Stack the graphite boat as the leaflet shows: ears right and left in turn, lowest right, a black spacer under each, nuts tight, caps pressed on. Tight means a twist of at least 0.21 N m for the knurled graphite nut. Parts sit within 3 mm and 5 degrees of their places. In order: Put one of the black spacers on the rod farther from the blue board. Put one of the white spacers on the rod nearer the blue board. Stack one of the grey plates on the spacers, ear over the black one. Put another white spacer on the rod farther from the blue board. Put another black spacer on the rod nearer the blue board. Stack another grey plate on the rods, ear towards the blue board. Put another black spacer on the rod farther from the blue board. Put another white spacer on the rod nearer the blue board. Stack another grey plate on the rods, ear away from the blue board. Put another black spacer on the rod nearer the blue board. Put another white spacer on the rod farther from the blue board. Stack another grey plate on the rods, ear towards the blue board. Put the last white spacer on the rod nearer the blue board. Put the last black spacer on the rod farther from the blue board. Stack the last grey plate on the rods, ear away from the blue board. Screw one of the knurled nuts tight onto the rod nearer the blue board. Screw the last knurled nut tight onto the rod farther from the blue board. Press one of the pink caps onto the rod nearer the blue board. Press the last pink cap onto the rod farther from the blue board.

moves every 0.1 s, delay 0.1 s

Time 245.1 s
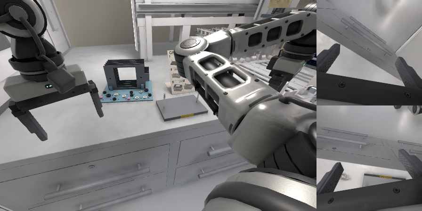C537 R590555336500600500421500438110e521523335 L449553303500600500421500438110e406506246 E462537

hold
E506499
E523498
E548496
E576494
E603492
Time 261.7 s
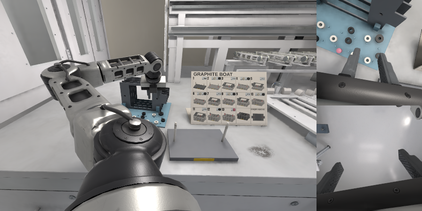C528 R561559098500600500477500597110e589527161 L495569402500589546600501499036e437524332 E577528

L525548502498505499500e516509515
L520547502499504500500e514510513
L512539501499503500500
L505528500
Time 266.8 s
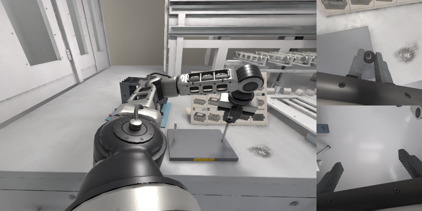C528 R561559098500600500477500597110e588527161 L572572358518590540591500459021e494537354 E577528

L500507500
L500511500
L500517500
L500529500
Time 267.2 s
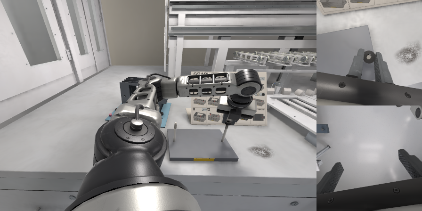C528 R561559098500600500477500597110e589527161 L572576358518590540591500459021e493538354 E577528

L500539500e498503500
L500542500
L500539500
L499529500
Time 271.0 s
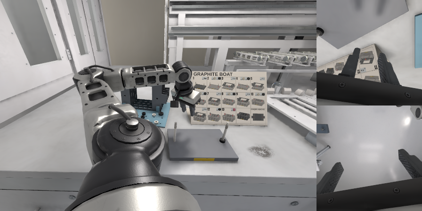C528 R561559098500600500477500597110e588527161 L533574376528591529427501568036e448529342 E577528

L481507511485462487500e486503490
L480507511485461487500
L480507511485461487500
L481507511485462488500
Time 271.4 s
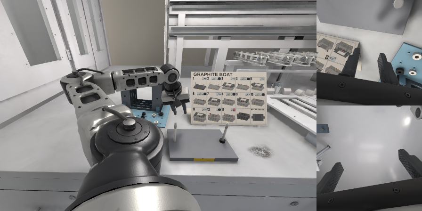C528 R561559098500600500477500597110e589527161 L525577380531591526405528514036e442530337 E577528

L481506511485462488500
L481506511485462488500e490506491
L480506511485461488500
L481507511484461489500
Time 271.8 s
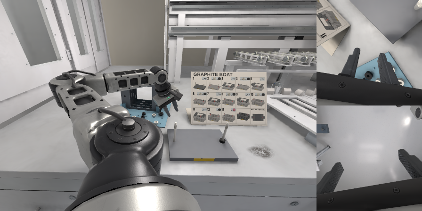C528 R561559098500600500477500597110e589527161 L516580385534591524421541454036e437531333 E577528

L481507511484462489500
L481507511484462490500
L480506511483462490500e495505495
L481506511483462489500
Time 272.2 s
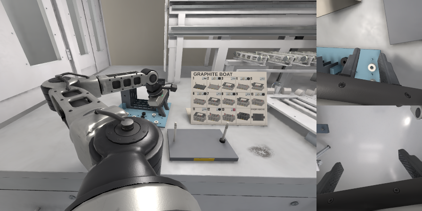C528 R561559098500600500477500597110e589527161 L508582390535591522468534411036e434531330 E577528

L481507510483462489500
L482508510484464491500
L486513508488471493500
L490518506492480495500
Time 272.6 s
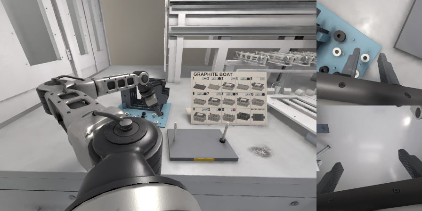C528 R561559098500600500477500597110e589527161 L500586394538590519526510404036e432533328 E577528

L494521504495489497500
L498520501
L500513500500499500500
hold
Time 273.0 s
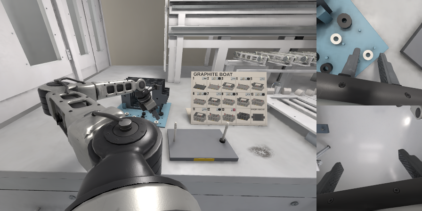C528 R561559098500600500477500597110e589527161 L497594396539590519544500410036e432534328 E577528

hold
hold
L500507500
L501514500e502507502
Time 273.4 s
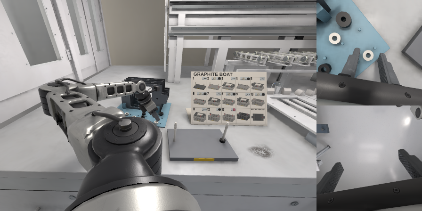C528 R561559098500600500477500597110e589527161 L497595396539590520545500411036e432535328 E577528

L501517500
L501516500
L500510500
hold
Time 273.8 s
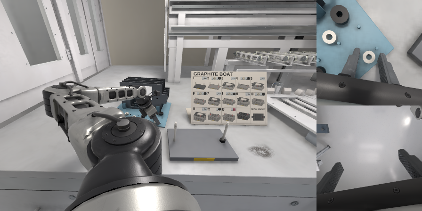C528 R561559098500600500477500597110e588527161 L497602396539590520544500410036e433537329 E577528

hold
L500500500500500500464
hold
hold
hold
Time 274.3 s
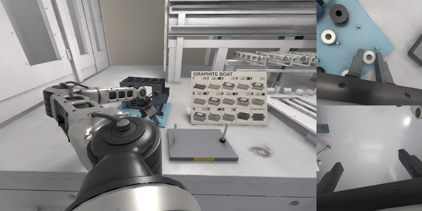C528 R561559098500600500477500597110e588527161 L497602396539590520544500410023e433537329 E577528

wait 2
L500489500
L500477499500501500500
L503464491500504500500
L507455483500508500500
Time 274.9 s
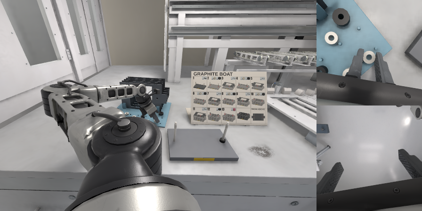C528 R561559098500600500477500597110e588527161 L497597396539590520544500410023e433535328 E577528

L510453475499512500500e494492492
L512457468499516500500e494496492
L515464461499518500500e495495493
L518470456499518500500e496497495
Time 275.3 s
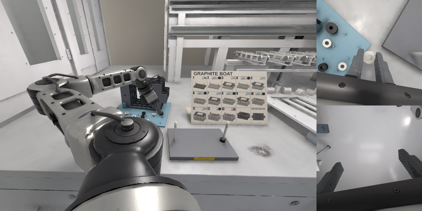C528 R561558098500600500477500597110e588526161 L501577386541590513528500404023e430531325 E577528

L520481452500518500500e496501495
L521492452500517500500
L517500460499514499500
L513502471499510499500
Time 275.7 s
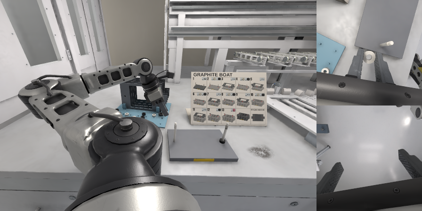C528 R561560098500600500477500597110e589527161 L509570366543590502503501400023e428532323 E577528

L507502485
L502501495
hold
L500500500
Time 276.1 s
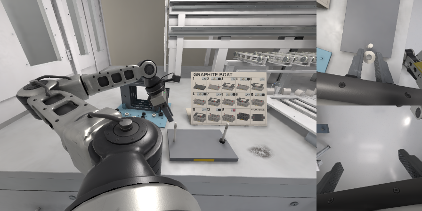C528 R561560098500600500477500597110e589527161 L512571358544590498494500400023e428532322 E577528

L501500500
L506501499
L511503498500501500500
L513504498
L512503499
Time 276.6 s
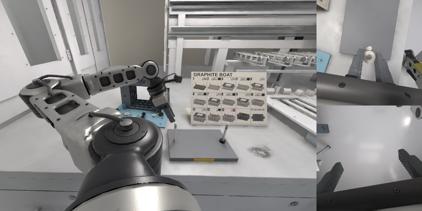C528 R561560098500600500477500597110e589527161 L515571358544590497494500400023e429532324 E577528

L508504499
L503505500
L500506500e500504500
L499507500
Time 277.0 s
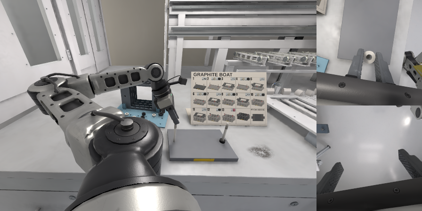C528 R561560098500600500477500597110e589527161 L518573357544590497493500400023e431532326 E577528

L500511500
L500517500
L500529500
L500539500e499506500
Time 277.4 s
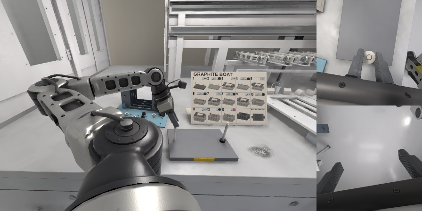C528 R561559098500600500477500597110e589527161 L518579357544590497493500400023e430532326 E577528

L500542500
L500539500
L499528500
L499516500
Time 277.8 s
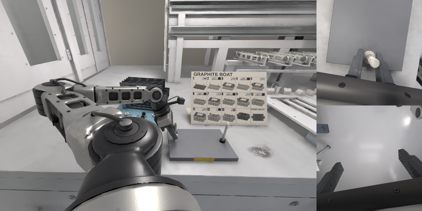C528 R561559098500600500477500597110e589527161 L519595357544590497493500400023e431534327 E577528

L500507500
L500502500500500500515
L500500500500500500513
hold
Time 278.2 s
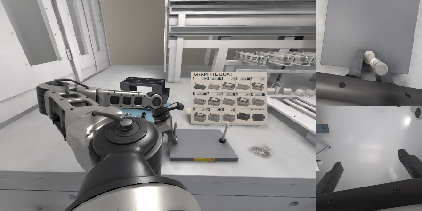C528 R561559098500600500477500597110e589527161 L518599357544590497493500400037e432534327 E577528

hold
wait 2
L500489500
L500476500e498500496
Re500501500 L500462500e497499496
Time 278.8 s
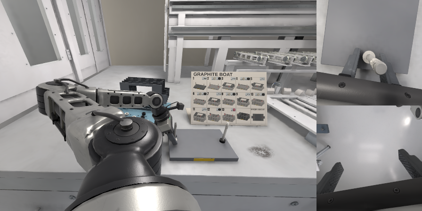C528 R561559098500600500477500597110e589527161 L518598357544590497493500400036e431533327 E577528

Re500500500 L500452500e498496497
L499449502501501501500e501494500
L499453505505504502540e504494504
L497468515514511505540e505495506
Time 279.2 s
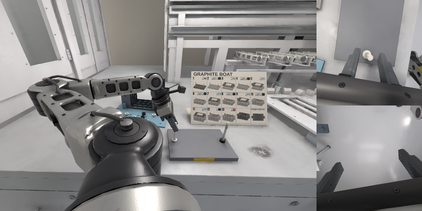C528 R561559098500600500477500597110e589527161 L518578358543590498493501400036e430531326 E577528

L495484526523518508540
L493494531527521510529
L493494533529522510500
L494493533530523510500
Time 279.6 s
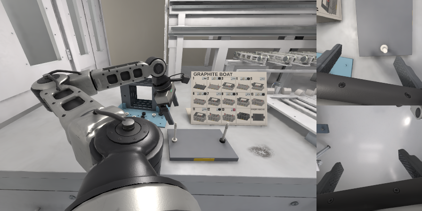C528 R561559098500600500477500597110e588527161 L516569367535592516469527409105e432529328 E577528

L494493533529523510500e496500496
L494494533529522511500
L493496534529521512500
L492501535528520515500
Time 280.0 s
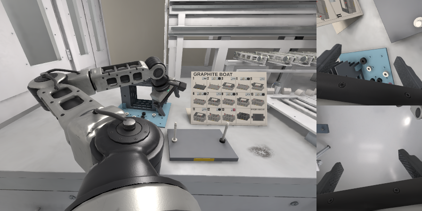C528 R561559098500600500477500597110e589527161 L513566382531584544437553444105e431528327 E577528

L491507538527519519500
L490513540526516523500
L490517541526514525500e510496511
L490518542526513525500e511502513
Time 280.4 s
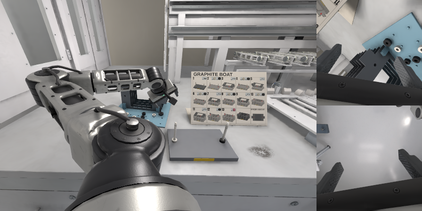C528 R561559098500600500477500597110e589527161 L509570400524567570409542491105e433525328 E577528

L489517541525512525500
L488516536521511521500
L487515531516509517500
L485512523510504510500
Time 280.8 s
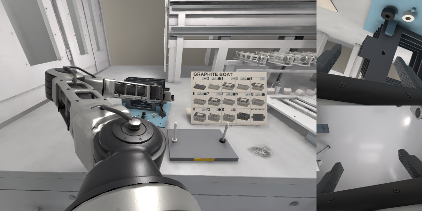C528 R561559098500600500477500597110e588527161 L505576415519550585402510515105e436526332 E577528

L485509515504501503500
L489505507501500500500
hold
hold
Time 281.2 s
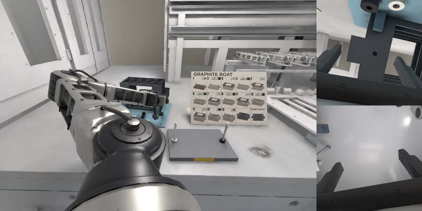C528 R561559098500600500477500597110e589527161 L499580422518543588402500520105e437528333 E577528

L500500501
hold
L501500501
L502501508
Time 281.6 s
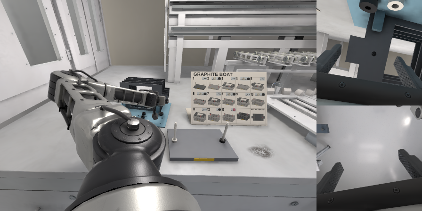C528 R561559098500600500477500597110e589527161 L499580422518543588402500520105e437528333 E577528

L503503516
L504504519
L504503518
L503502511
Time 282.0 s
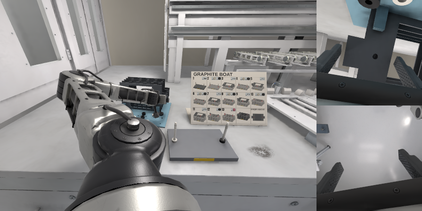C528 R561559098500600500477500597110e589527161 L500581430518543588402500520105e441529337 E577528

hold
L499500500
hold
L500500500500500500460
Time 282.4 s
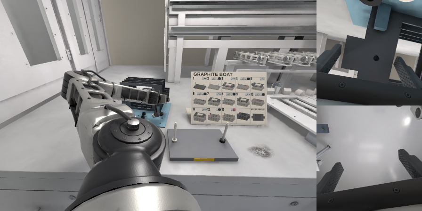C528 R561559098500600500477500597110e589527161 L501582431518543588402500520105e442529338 E577528

L500500500500500500460
L500500500500500500460
L500500500500500500490
L500500500500500500490
L500500500500500500490
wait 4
L500488500
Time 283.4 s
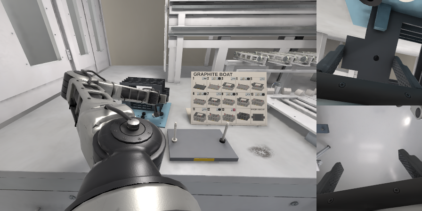C528 R561559098500600500477500597110e589527161 L501582431518543588402500520092e442529338 E577528

L500475500
L500459499
L503451496500500501500
L514458484498500502500
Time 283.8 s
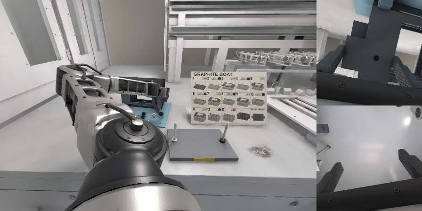C528 R561559098500600500477500597110e589527161 L501569430518544588402501520092e441525336 E577528

L527473472496500502500
L537489470490499503500
L542499472485499503500e523500518
L544503473482500504500e528507522
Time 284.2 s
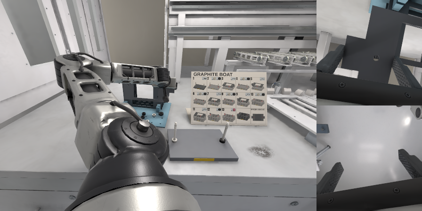C528 R561559098500600500477500597110e589527161 L513560420515554583402500518092e443518336 E577528

L542503474481500504500e531512523
L539502474481500504500
L537502474481499504500
L533502473481499504500
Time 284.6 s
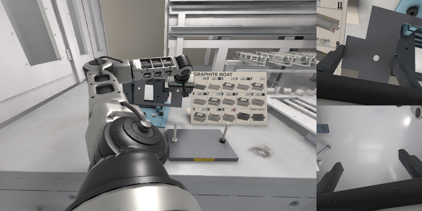C528 R561559098500600500477500597110e589527161 L531561408511576564401500517092e455523345 E577528

L530502473481499503500
L526501473481499503500
L524501473481499503500
L523500474482498503500
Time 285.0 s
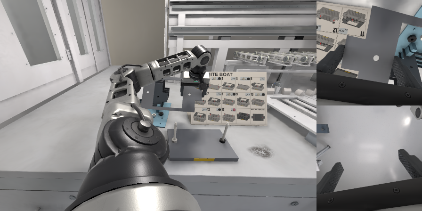C528 R561559098500600500477500597110e589527161 L543562396507592539401501515092e472531352 E577528

L522500474482498503500
L522500473481499503500
L522500473481499503500
L522499473481498503500e532499499
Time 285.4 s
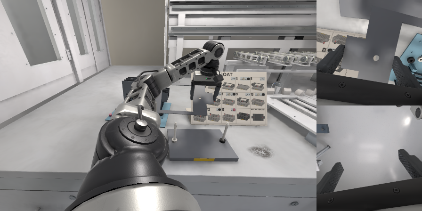C528 R561559098500600500477500597110e589527161 L553562385503599511401501512092e488537355 E577528

Re500500501 L522500472481498503500e526488498
L523502470482498503500e524489498
L525507467482497503500e523496496
L527516464482496502500e522503496
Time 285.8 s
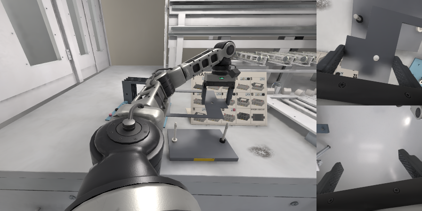C528 R561560098500600500477500597110e589527161 L565564370499598479400501508092e504535353 E577528

L527522463484495502500
L521521469488496502500
L514516478493497501500
L507509489497498500500
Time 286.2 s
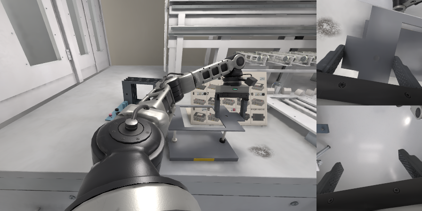C528 R561559098500600500477500597110e588527161 L573571358499593463400500502092e509537352 E577528

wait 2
L499499500500500501500
L499500500
L500503500499500501500
L500506501
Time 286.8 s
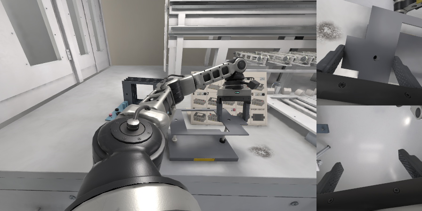C528 R561559098500600500477500597110e589527161 L575573356500592461400500500092e509539352 E577528

L500506501
L499505500
L499505500
L500505500
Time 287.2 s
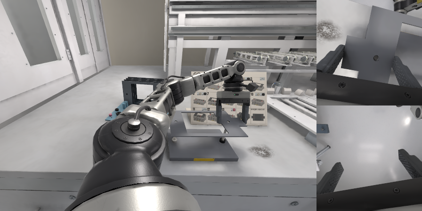C528 R561559098500600500477500597110e588527161 L575575357500592460400500500092e509539352 E577528

L500506500
L500506500
hold
hold
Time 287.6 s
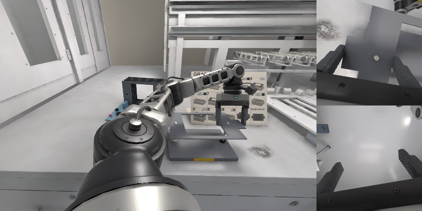C528 R561559098500600500477500597110e588527161 L575578357500592460400500501092e509540352 E577528

hold
L499507499
L499516499
L500526500
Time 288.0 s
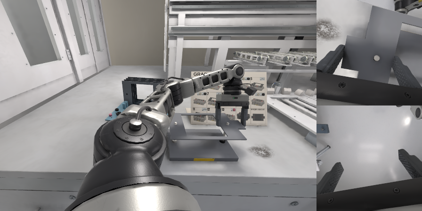C528 R561559098500600500477500597110e589527161 L575579357500592460400500501092e509541352 E577528

L500531500
L500533500
L499530500
L499522500
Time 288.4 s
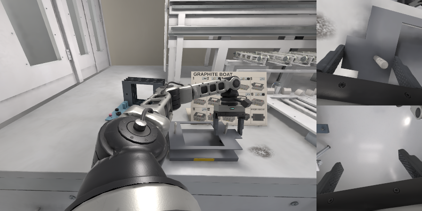C528 R561559098500600500477500597110e588527161 L575592357500592460400500500092e508545351 E577528

L500513500
L500505500
L500502500500500500514
L500502500500500500512
